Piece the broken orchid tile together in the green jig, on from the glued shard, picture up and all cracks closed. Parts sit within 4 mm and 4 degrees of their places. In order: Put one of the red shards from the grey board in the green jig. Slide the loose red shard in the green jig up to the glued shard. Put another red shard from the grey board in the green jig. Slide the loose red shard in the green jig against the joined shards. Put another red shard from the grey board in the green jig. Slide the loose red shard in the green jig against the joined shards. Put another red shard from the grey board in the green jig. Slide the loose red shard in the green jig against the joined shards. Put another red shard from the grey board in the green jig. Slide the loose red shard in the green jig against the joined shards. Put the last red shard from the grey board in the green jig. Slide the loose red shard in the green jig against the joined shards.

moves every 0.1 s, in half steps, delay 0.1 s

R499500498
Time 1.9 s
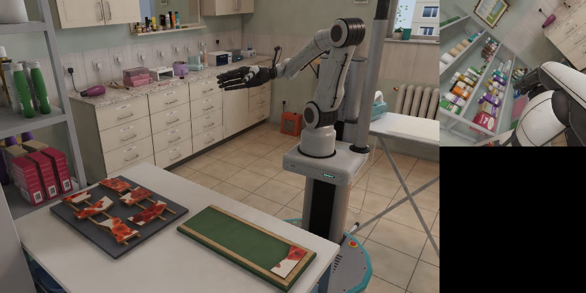C524 R512588637428512432433510573136t521485675i530648677m506649678r482650673l460647646e615533573

Ri499500500m500498500
Ri497500500m500473498r500485502l500497502
Ri494500500m501437479r501441491l502469509
Ri493500499m502425446r502418458l509424494
Rm503449441r503434425l510416453
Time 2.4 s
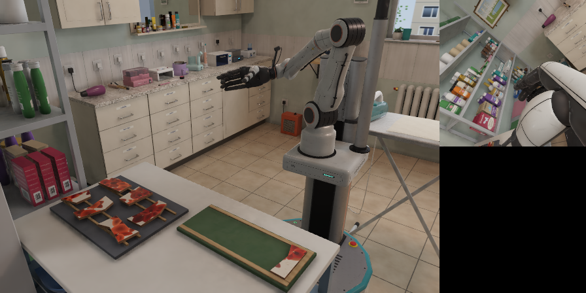C524 R512588637428512432433510573125t521485675i526649677m506612672r482622673l461635651e615533573

Rm502481461r502473443l505453435
Rr501495475l502490452
Rm500499492l500501485
Rm500500493r501500497l501500497
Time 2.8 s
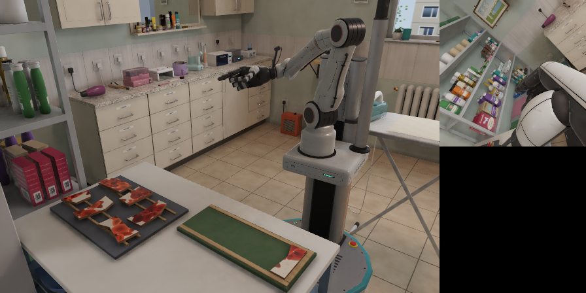C524 R512588637428512432433510573097t521484675i522643678m509562612r485557601l469555591e615533572

Rr501500497l501500497 B504502500
Rr500500497l501500497 B513506500
Rr500500497l500500498 B526512500
B537517501
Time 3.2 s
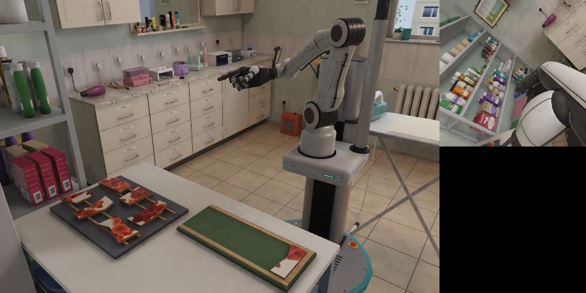C524 R512588633428512432432510573097t521484675i522643678m509562605r486556597l470555586e614533567

Rr500501498 B546522501
Rr500501498 B552524500
B554525500
B553525501
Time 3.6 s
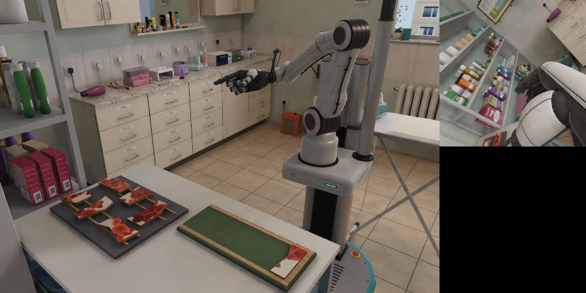C524 R508588613428512432432510573097t521484675i522643678m509562605r486557595l470555585e611533549

B547522501
B539518500
B529513500
B517508500
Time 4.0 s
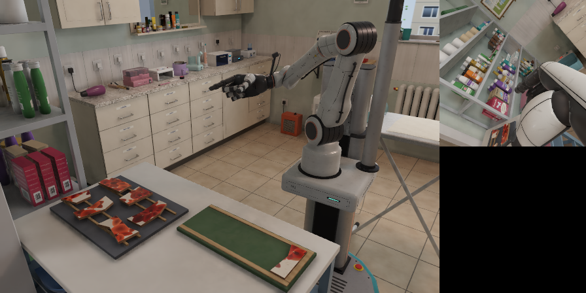C524 R503588590428512432432510573097t521484675i522643678m509562605r486557594l470555585e606533527

hold
hold
hold
hold
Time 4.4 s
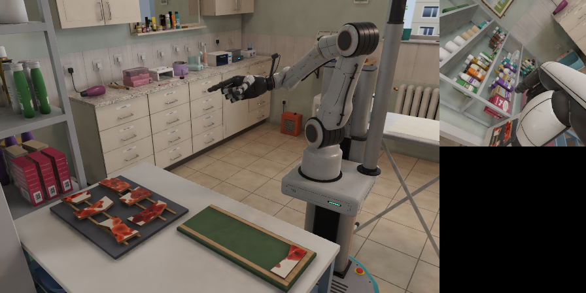C524 R502588586428512432432510573097t521484675i522643678m509562605r486557594l470555585e605533522

hold
R496494497495494491500
R491488496491486480500t500503501i500502500
R482488487488480470500i500499500l500500499
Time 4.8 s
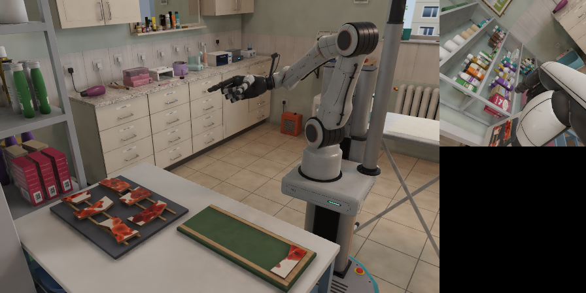C524 R502588586430513430431513572097t521484675i522643678m509562605r486557594l470555585e605533523

R473492476486476462500t500509502i500491502m500500497r500500497l500501497
R465496462487474455500t500503501i500497501m500500501r499500500l500501500
R458500452491476450500t500505500i500497500m500500501r500500501l500500501
R453506444499478448500i500498499
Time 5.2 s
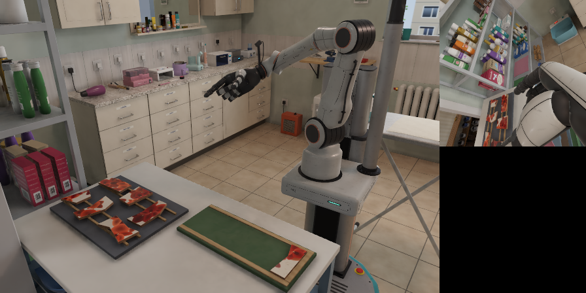C524 R497587580448522418428540556088t522491677i522638679m509562604r486557593l470556583e605532529

R448510439506480449500t500506500i500496499
R445516430511482449500t500507499i500497500
R443520422517486452500t500508499i500494500
R442520415523490458500t500510500
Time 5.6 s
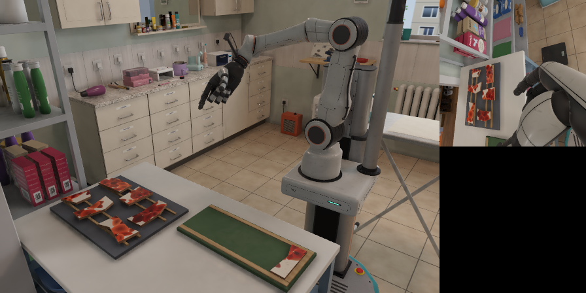C524 R488590566474540412441566547079t522498677i522635678m509562605r486557594l469555585e603530539

R443520413528492464500t499504500i499496500
R442522411532494471500t499503500i499496500
R440522407536494478500t500503500i500496500
R443524404536494487500t500508500i500492500
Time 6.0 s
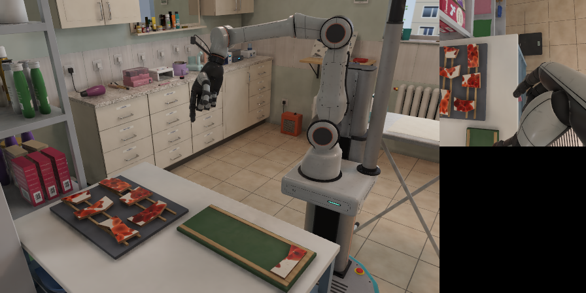C524 R476597548494562422458570558068t521506677i521628678m509562605r486557594l469555585e595530546

R443528397537496496500t500506500i500497500
R444534394539494504500t500510500i501489500m500500498r500500498l501500498
R447536395536492512500t500499500i500499500m500500501r499500500l501500500
R447538399531492519500t500502500i500496500m500500501
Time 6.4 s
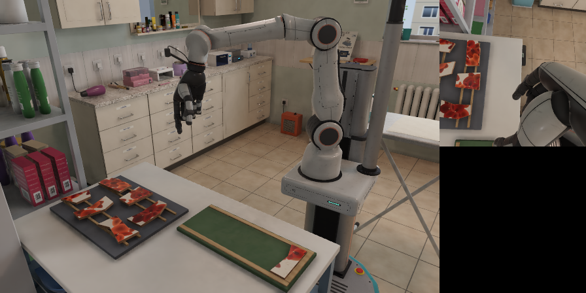C524 R463604527502583444458552575055t521514677i521620678m509562605r486557594l470555584e584531545

R445536405526490527500t500502500i500497500r500500501l500500501
R445536407523486533500
R445538407517482539500t500500499i500499500
R450540413509480541500t501515498i501485498m500500497r500500497l501500498
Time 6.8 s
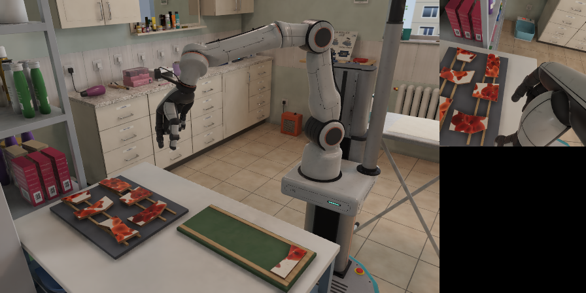C524 R450613505490593464444525579050t521517677i522615678m509562606r486557594l470555585e576532539

R457540421502476540500t500501500i500499500m500500499r499500500l501500500
R463536433495476537500t500498500m500500501r500500501l500500501
R472530449493480529500
R483522468494486519500
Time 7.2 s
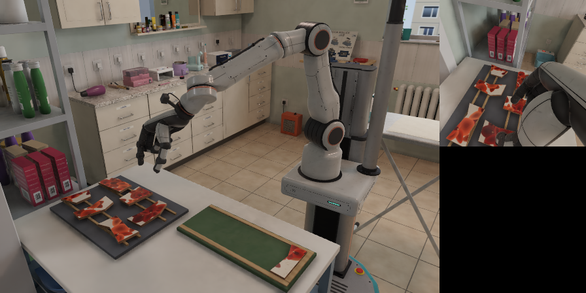C524 R439621487471588464427504568045t522521676i522612678m509562605r486557594l470555584e573533534

R494510489496494509500
R500502504
hold
R502500508498500501500
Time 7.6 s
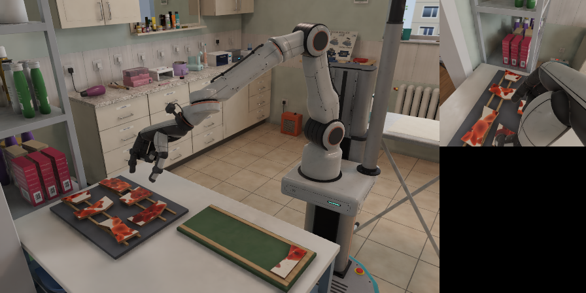C524 R436623482466585460423499563048t522519676i522614678m509562606r486557594l469555585e572534534

hold
R502498504
hold
hold
R504496503
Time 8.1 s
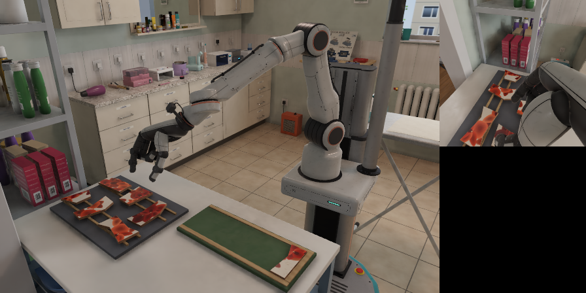C524 R436624482466584459423499563048t522519676i521614678m509562606r486557594l469555585e572534534

hold
hold
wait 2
R501506502e500506500
R501518502e500520500
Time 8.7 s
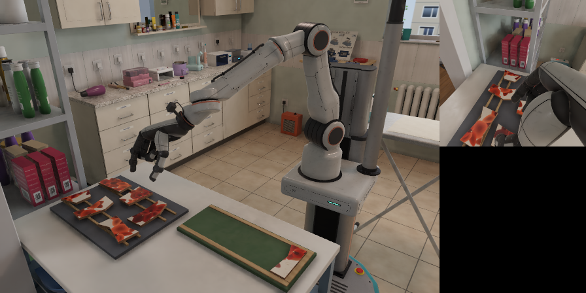C524 R436623482466584459423499563048t522519676i522614678m509562606r486557594l469555585e573534534

R501532502e500534500
R503542501e500540500
R503550501e496542497
R500546500e497542499
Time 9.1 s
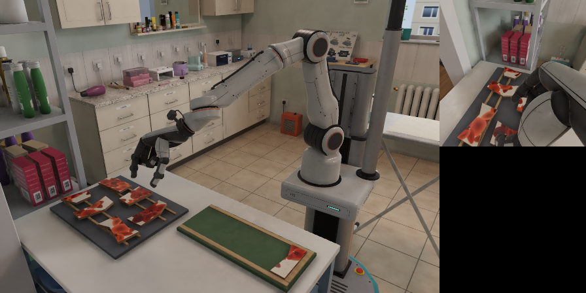C524 R436630483466585459423499563048t522519676i521614678m509562606r486557594l469555585e572540534

R500540500e500542500
R501538502e500542500
R503538501e500540500
R503538501e500540500
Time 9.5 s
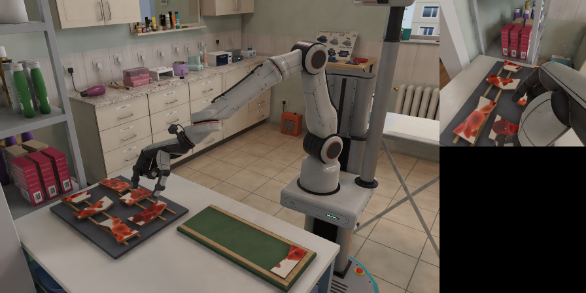C524 R436640483466584459423499563048t522519676i521614678m509562606r486557594l469555585e572549534

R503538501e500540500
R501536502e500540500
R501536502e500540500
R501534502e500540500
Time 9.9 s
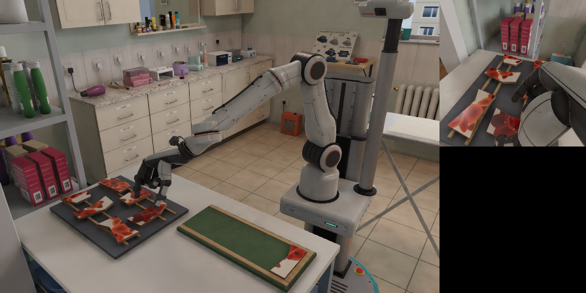C524 R436649483466585459423499563048t522519676i521614678m509562606r486557594l469555585e572558534

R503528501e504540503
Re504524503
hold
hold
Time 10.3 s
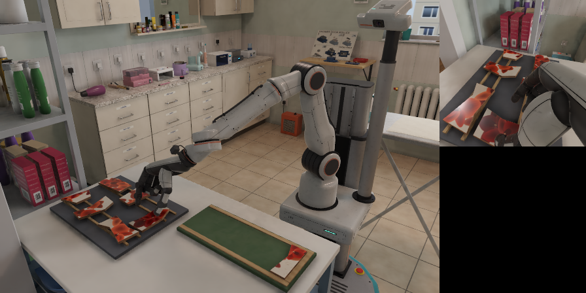C524 R436655483466584459423499563048t522519676i521614678m509562606r486557594l469555585e573566534

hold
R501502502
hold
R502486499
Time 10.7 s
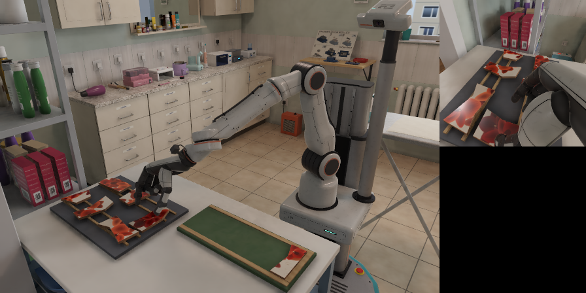C524 R436655483466584459423499563048t522519676i521614678m509562606r486557594l469555585e573565534

R505468497
R516472487498504501500
R528492476498506501500
R528514476499506503500
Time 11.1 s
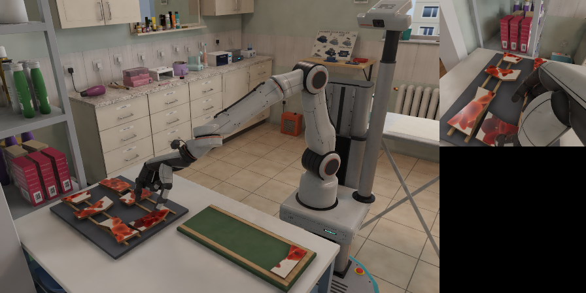C524 R438651481465584459423500564048t522519676i521614678m509562606r486557594l469555585e575565535

R517532486
R507530496
R503512501
hold
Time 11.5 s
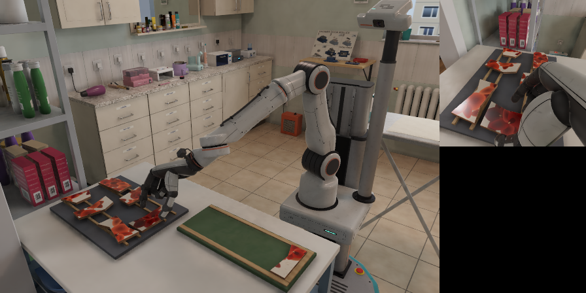C524 R441656478463584460425499566048t522519676i521614678m509562606r486557594l469555585e575565533

hold
R503514501
R503528501500502500500
R501532502
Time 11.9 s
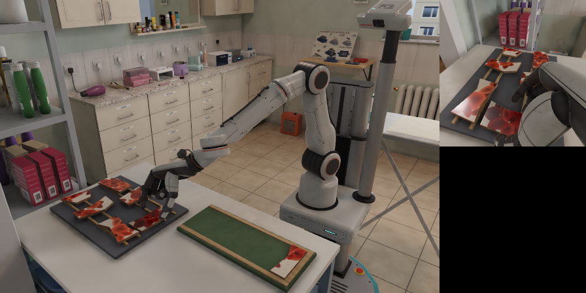C524 R441657478463584459425499566048t522519676i521614678m509562606r486557594l469555585e575565533

R501524502
R502518504
R501512502
R501508502
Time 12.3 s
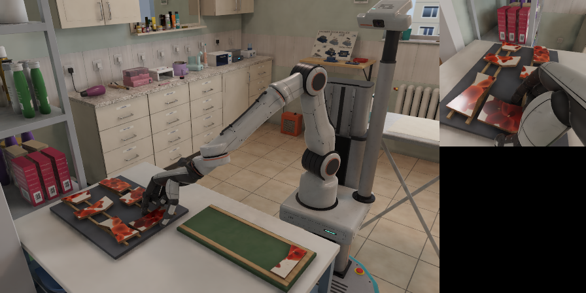C524 R441663478463584460426499567048t522519676i522613678m509562606r486557594l469555585e573566532

Ri499501500
Ri499502500
hold
hold
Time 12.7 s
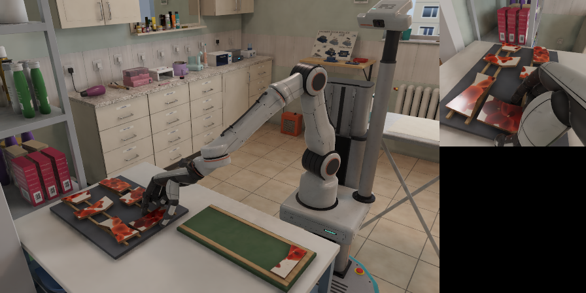C524 R441663478462583460426498567047t522519676i522613678m509562606r486557594l469555585e572566532

R501502502i499503500
R501500502t500504501i499498500
R501498502t500509501i500492500
Rt500512500i500488500
Rt500512500i500488500
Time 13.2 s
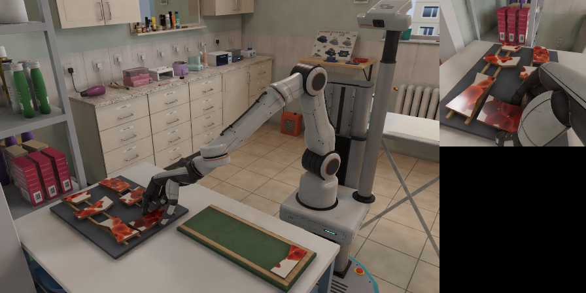C524 R441663478462584460426498567039t522525677i522608678m509562606r486557594l469555585e573566532

Rt500504499i500498499m500500499r500500499l501500499
Rt501513497i501491497m500500496r500500496l501501497
Rt501522495i502483496m500499495l501501496
Rt501524495i502482496m500500495r500500496l501501496
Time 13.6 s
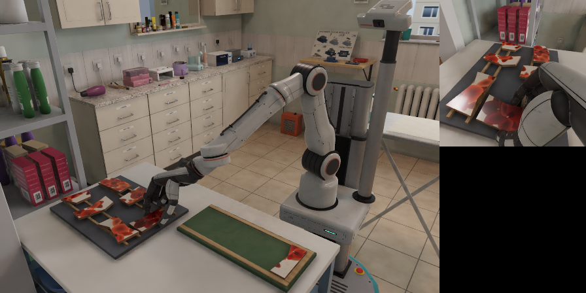C524 R442663478463584460426499567033t522527677i522600677m509562603r486557592l470556583e573566532

Rt501528495i502480496m500500495r500500496l501501496
Rm500500496r500500496
Rt502528494m500500496r500501496l500501497
Rm500500496r500501496l500500497
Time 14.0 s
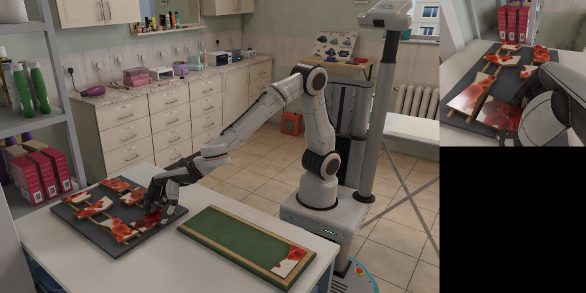C524 R442663478463584460426499567031t522528677i522599677m509562597r486557587l470557578e573566532

Rm500500496r499501496l500501497
Rm500500496r499501496l500501497
R500492504
R502484504m500502498r500502498l500501498
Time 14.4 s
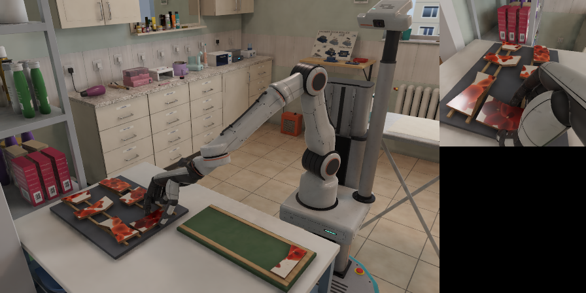C524 R442663478463584460426499567031t522528677i522599677m509562591r486558581l469559574e573566532

R514470497
R533462489
R559464479t502525495i502478494m500501499r499502499
R578472471
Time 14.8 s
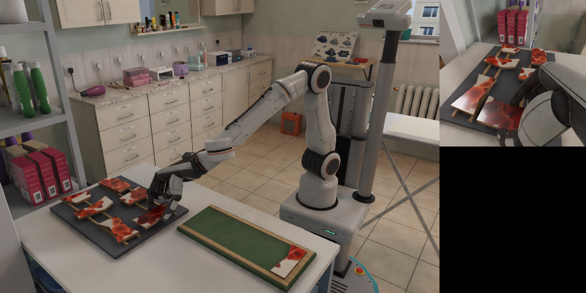C524 R447657477462583460426499567031t521530676i522600678m509564590r486560580l469559572e577565534

R587478464
R591484457
R593486458499500498500
R596488459
